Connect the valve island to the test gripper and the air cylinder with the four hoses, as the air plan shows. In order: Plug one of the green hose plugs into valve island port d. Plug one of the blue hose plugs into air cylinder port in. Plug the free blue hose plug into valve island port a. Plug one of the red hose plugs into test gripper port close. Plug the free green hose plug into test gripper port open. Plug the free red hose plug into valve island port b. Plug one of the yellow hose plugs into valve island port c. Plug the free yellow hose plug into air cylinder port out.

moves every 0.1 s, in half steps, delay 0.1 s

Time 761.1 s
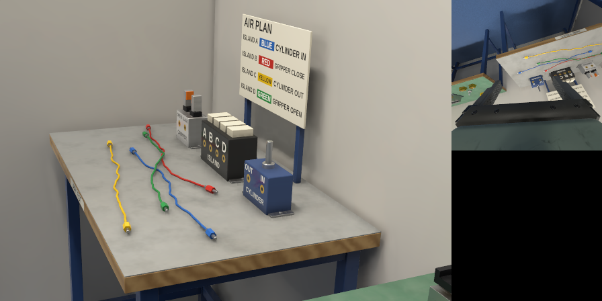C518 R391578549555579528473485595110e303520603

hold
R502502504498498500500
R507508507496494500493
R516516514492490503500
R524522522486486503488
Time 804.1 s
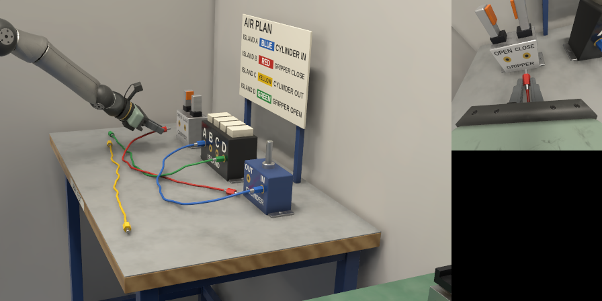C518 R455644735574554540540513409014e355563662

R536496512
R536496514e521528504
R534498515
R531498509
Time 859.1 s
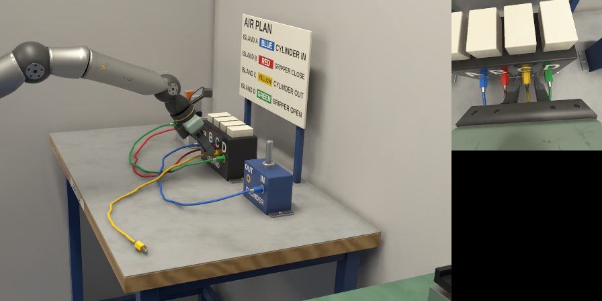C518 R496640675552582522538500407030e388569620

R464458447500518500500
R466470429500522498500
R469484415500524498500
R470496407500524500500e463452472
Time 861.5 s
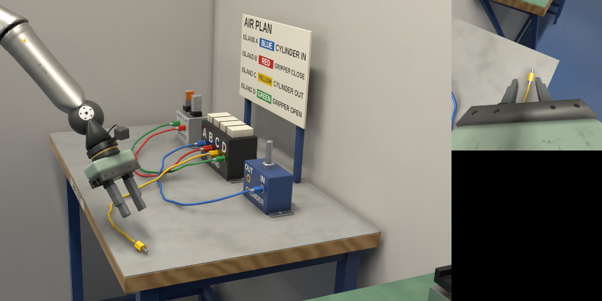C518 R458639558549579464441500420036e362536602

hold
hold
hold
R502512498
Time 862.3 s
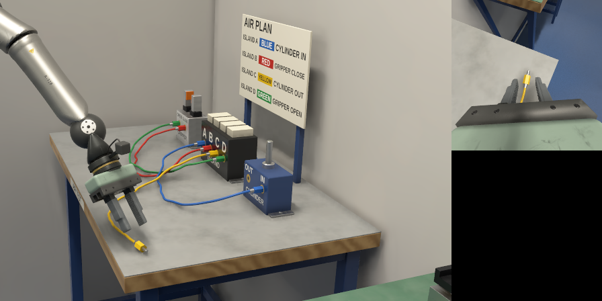C518 R460647555548579462439499421036e367540603

R509542493
R506528495
R504518496
hold
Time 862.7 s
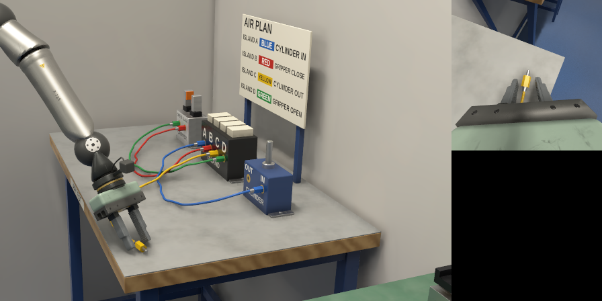C518 R461655553548579462439499421036e374546604

R500502500
hold
R500500500500500500464
hold
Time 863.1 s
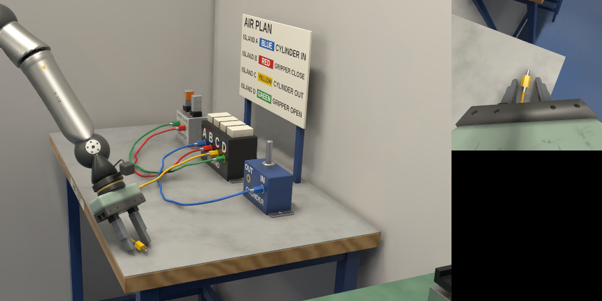C518 R461656553548579462439499421036e375547605

hold
hold
hold
hold
R500490502500498500500
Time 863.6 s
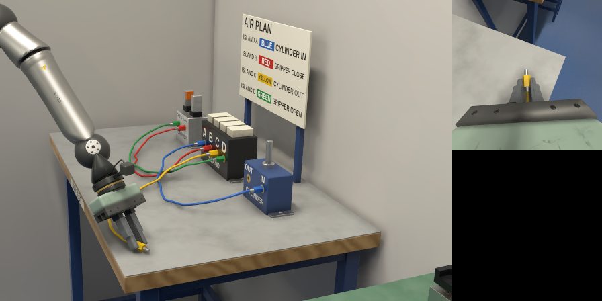C518 R461656553548579462439499421015e375547605

R502478504500492500500
R507464513500486500500
R515454527498478500500
R523444546496472500500
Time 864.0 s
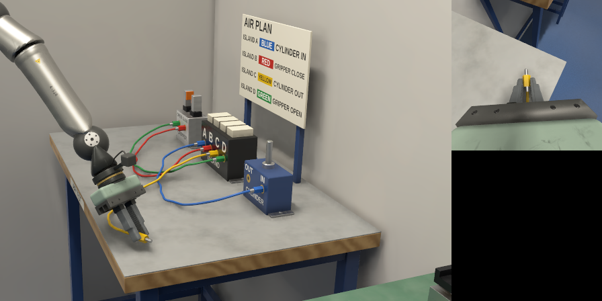C518 R462652554551579465444499417015e372544601

R533442561496468500500e465472457
R543452578498464500500e477484458
R547466585498462500500
R552482595496462500500
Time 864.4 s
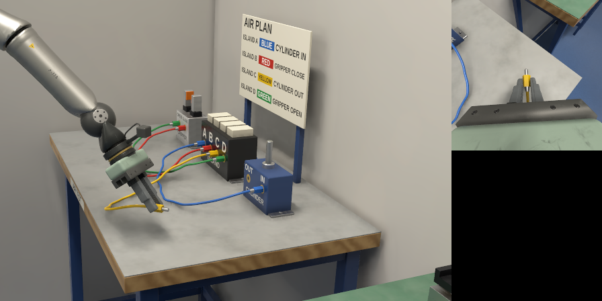C518 R471639570558578478469496405015e365539594

R555492597496462500500
R557498599498462500500
R557500599498464500500
R554504595498464500500
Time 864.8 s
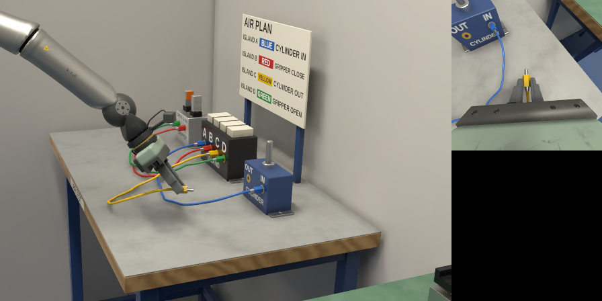C518 R483637592562578493498493400015e369542590

R554508591496464500500
R555514583496466500500
R554522575498468500500
R549526559498472498500
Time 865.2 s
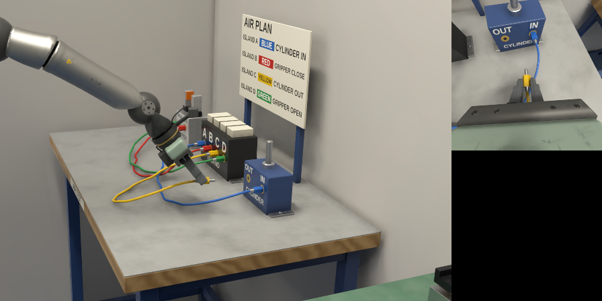C518 R495640611561579507524490403015e379552587

R541524546500476498500
R528518533500484500500
R518512518500490500500
R507506509
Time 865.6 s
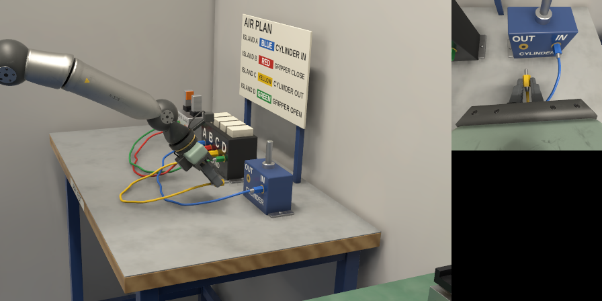C518 R503644621559579516539490408015e388564585

hold
hold
R500498500
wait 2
R500500502
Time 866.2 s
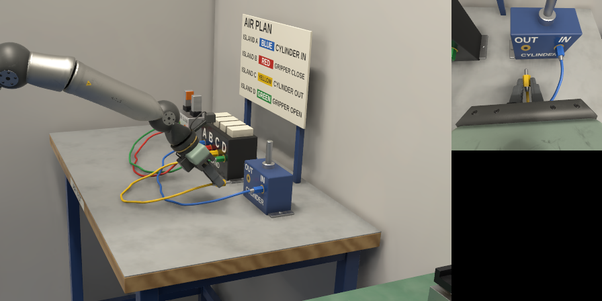C518 R504645621559579517540490409015e389566585

hold
hold
hold
R511498505
R523496508
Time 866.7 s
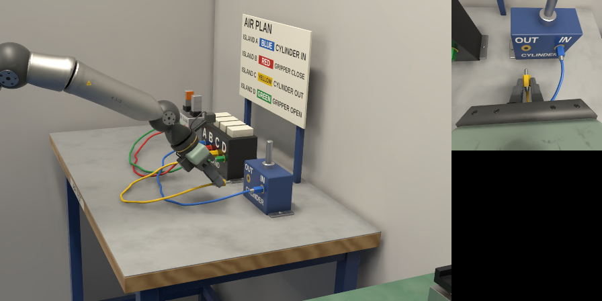C518 R504645621559579517540490409015e389566585

R536496512
R544494515e528548513
R542496516
R533500511500500498500
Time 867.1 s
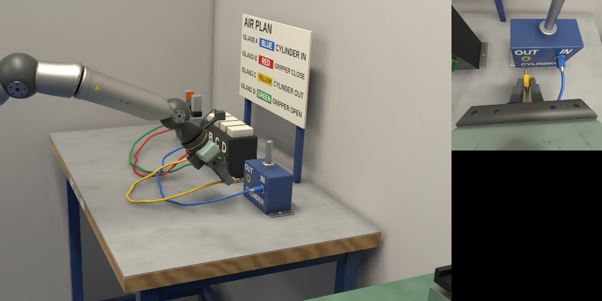C518 R511644624559579517540490409015e393573587

R525500511
R521500510
R515498506
R513500507
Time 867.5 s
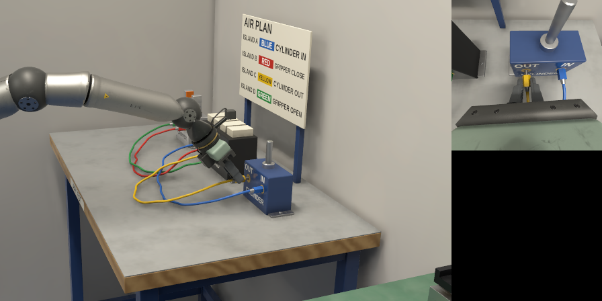C518 R517644626559579517540489409015e397581591

R508500503
hold
hold
R511500505
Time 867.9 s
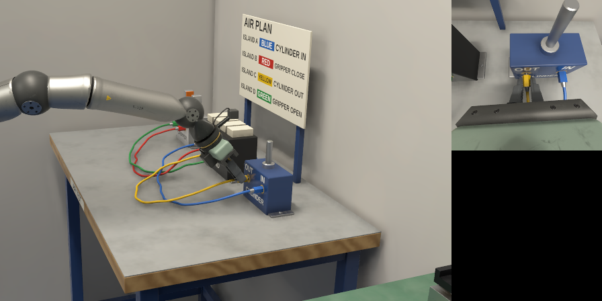C518 R518644627559579517540489409015e398582592

R517500508
R521500510
R523500510
R517500508
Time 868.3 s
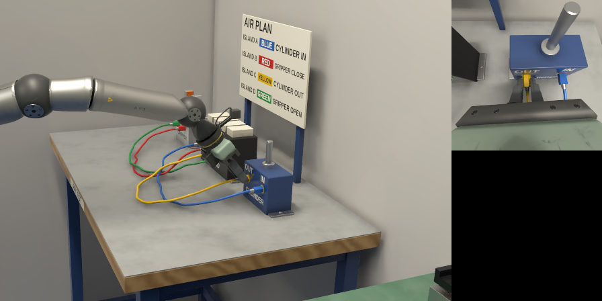C518 R519644627558580517540489409015e399585594

hold
hold
R506500503
R496500498
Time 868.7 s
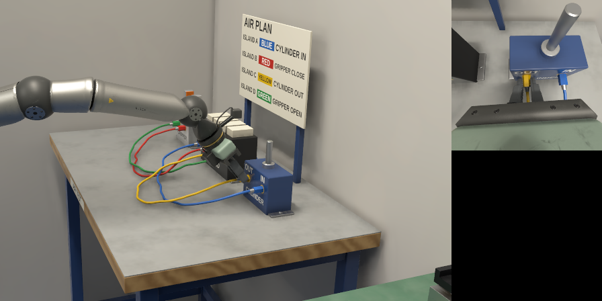C518 R519644627558580516540489409014e399586594

R494500499
hold
hold
R496500498500498502516
hold
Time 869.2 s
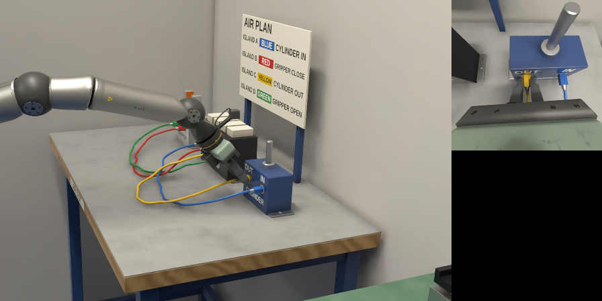C518 R519644627560578517540489409014e398583593

hold
R498498500
hold
hold
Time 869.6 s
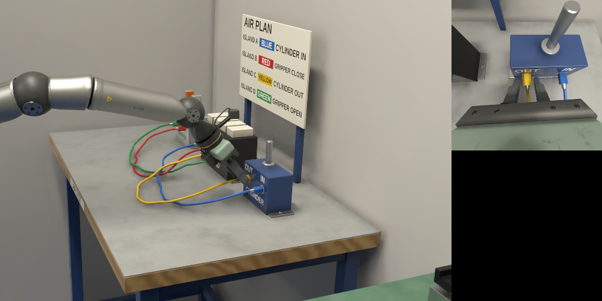C518 R518643627559579517541489409030e398583592

hold
hold
hold
R500502498
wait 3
R496494498
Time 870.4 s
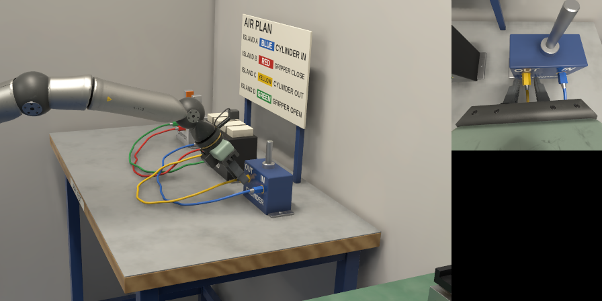C518 R518644627559579517541489409030e398583592

R488484497
R477470494
R469458491500502500503
R458446484502506500500
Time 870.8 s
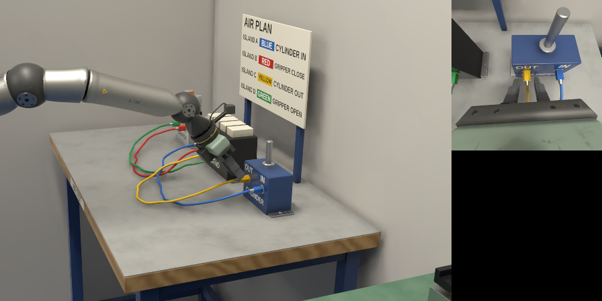C518 R515639626559579517540489409031e396578590

R448436479506508499505
R441430478508510499500
R439432478510514501505
R448440479510514503500
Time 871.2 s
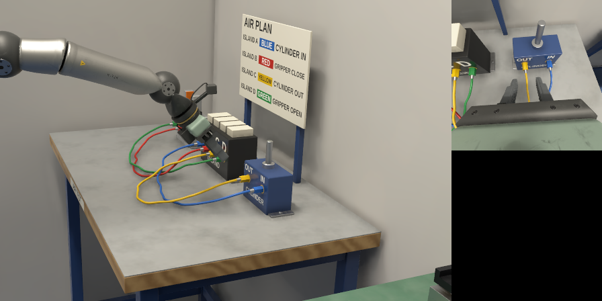C518 R503625621561577516534493406044e385560585

R458450480508512501500
R468466487506508501500
R479478492504506502500
R492492497
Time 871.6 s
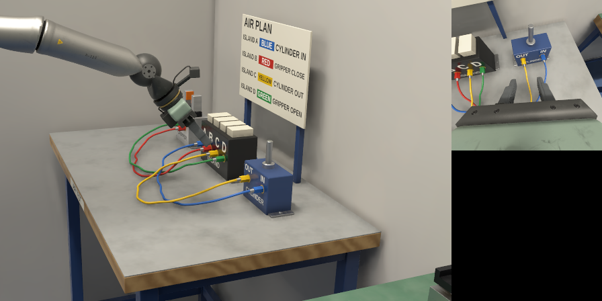C518 R494615618562577516526499403044e374548583

hold
R500500500
hold
hold
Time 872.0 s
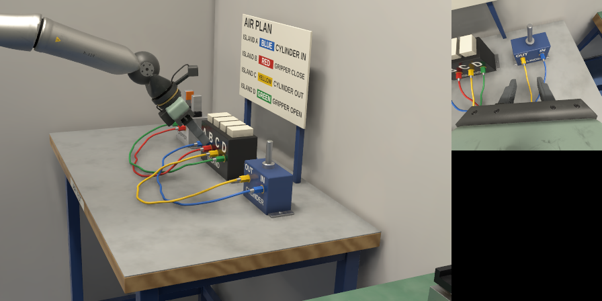C518 R493614617562577516525500403044e373547582

hold
hold
hold
hold
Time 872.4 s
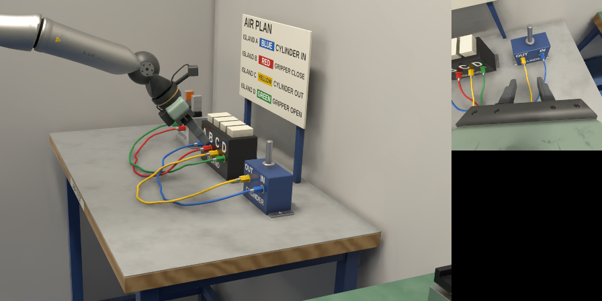C518 R493614617562577516525500403044e373547582

done
